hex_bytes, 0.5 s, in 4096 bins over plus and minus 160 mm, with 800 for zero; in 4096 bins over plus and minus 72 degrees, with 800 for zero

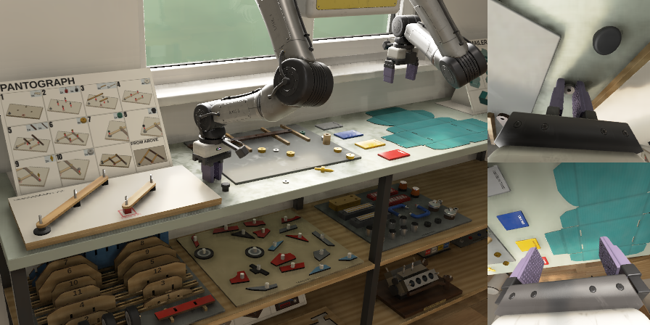R 549 410 1808, 0 100 0, 87 0 50, 94. L -75 588 1336, 0 100 0, -71 0 -70, 17. Base. Camera 600, 1 38 93, 100 -2 0

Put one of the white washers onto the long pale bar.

8008008008008008000007F687B75B7FF7FF7B5FFF800800800
